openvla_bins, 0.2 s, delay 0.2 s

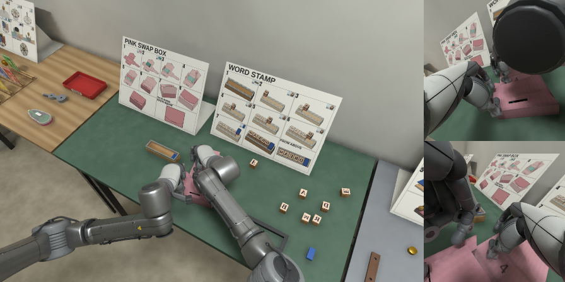R -70 90 1082, -36 46 81, -23 -89 40, 14, tips 16 29 122, 18 73 124, 7 47 80, -11 43 71. L -98 146 985, 19 44 88, -2 90 -44, 12, tips 16 -31 122, 18 -72 123, 7 -47 80, -11 -43 71. Base. Camera 918, -6 -61 -79

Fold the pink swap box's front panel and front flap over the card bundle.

128 128 128 128 128 128 80 128 128 128 128 128 128 128 128 128 128 128 128 125 128 128 130 131 105 32 128 128 128 128 128 128 128 128 128 128 128 128 128 128 128
